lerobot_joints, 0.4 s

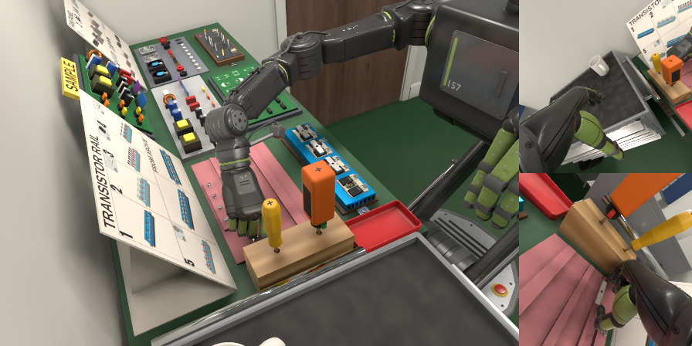R joints 87 14 -86 45 113 -62 -63, 644 -37 825, 17 -1 -98, 10 100 1, 34, tips 15 13 110, 15 80 111, 7 44 74, -10 40 66, -21 39 59. L joints 102 50 -46 98 76 -115 38, 458 288 1124, 0 0 -100, -100 0 0, 96, tips 15 12 123, 21 -106 124, 4 -106 125, -13 -107 122, -28 -104 102. Torso joints 275. Base. Camera 814 425 1431, -30 -67 -68, -87 49 -10
{"right_j1.pos": 87.2, "right_j2.pos": 13.9, "right_j3.pos": -86.1, "right_j4.pos": 45.4, "right_j5.pos": 112.8, "right_j6.pos": -61.9, "right_j7.pos": -63.1, "right_grip.pos": 35, "right_thumb_x.pos": 15.3, "right_thumb_y.pos": 12.9, "right_thumb_z.pos": 110.4, "right_index_x.pos": 15.1, "right_index_y.pos": 80.0, "right_index_z.pos": 111.4, "right_middle_x.pos": 6.6, "right_middle_y.pos": 43.9, "right_middle_z.pos": 73.7, "right_ring_x.pos": -9.6, "right_ring_y.pos": 40.3, "right_ring_z.pos": 66.0, "right_little_x.pos": -21.3, "right_little_y.pos": 39.4, "right_little_z.pos": 59.3, "left_j1.pos": 101.8, "left_j2.pos": 50.2, "left_j3.pos": -46.0, "left_j4.pos": 97.8, "left_j5.pos": 76.2, "left_j6.pos": -115.2, "left_j7.pos": 38.4, "left_grip.pos": 100, "left_thumb_x.pos": 15.0, "left_thumb_y.pos": 12.0, "left_thumb_z.pos": 123.1, "left_index_x.pos": 21.1, "left_index_y.pos": -105.6, "left_index_z.pos": 124.2, "left_middle_x.pos": 4.0, "left_middle_y.pos": -106.2, "left_middle_z.pos": 125.3, "left_ring_x.pos": -12.6, "left_ring_y.pos": -106.9, "left_ring_z.pos": 121.5, "left_little_x.pos": -28.1, "left_little_y.pos": -104.4, "left_little_z.pos": 102.2, "t1.pos": 275.1, "forward.pos": 0.0, "left.pos": 0.0, "turn_left.pos": 0.0}

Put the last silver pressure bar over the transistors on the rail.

{"right_j1.pos": 85.9, "right_j2.pos": 13.2, "right_j3.pos": -86.2, "right_j4.pos": 44.7, "right_j5.pos": 112.1, "right_j6.pos": -61.2, "right_j7.pos": -63.8, "right_grip.pos": 37, "right_thumb_x.pos": 14.9, "right_thumb_y.pos": 13.3, "right_thumb_z.pos": 110.5, "right_index_x.pos": 15.0, "right_index_y.pos": 81.2, "right_index_z.pos": 111.3, "right_middle_x.pos": 6.6, "right_middle_y.pos": 43.8, "right_middle_z.pos": 73.3, "right_ring_x.pos": -9.6, "right_ring_y.pos": 40.4, "right_ring_z.pos": 66.1, "right_little_x.pos": -20.9, "right_little_y.pos": 39.5, "right_little_z.pos": 59.3, "left_j1.pos": 101.8, "left_j2.pos": 50.2, "left_j3.pos": -46.0, "left_j4.pos": 97.7, "left_j5.pos": 76.1, "left_j6.pos": -115.2, "left_j7.pos": 38.4, "left_grip.pos": 100, "left_thumb_x.pos": 15.0, "left_thumb_y.pos": 12.0, "left_thumb_z.pos": 123.1, "left_index_x.pos": 21.1, "left_index_y.pos": -105.6, "left_index_z.pos": 124.2, "left_middle_x.pos": 4.0, "left_middle_y.pos": -106.2, "left_middle_z.pos": 125.3, "left_ring_x.pos": -12.6, "left_ring_y.pos": -106.9, "left_ring_z.pos": 121.5, "left_little_x.pos": -28.1, "left_little_y.pos": -104.4, "left_little_z.pos": 102.2, "t1.pos": 275.1, "forward.pos": 0.1, "left.pos": -0.1, "turn_left.pos": 0.0}
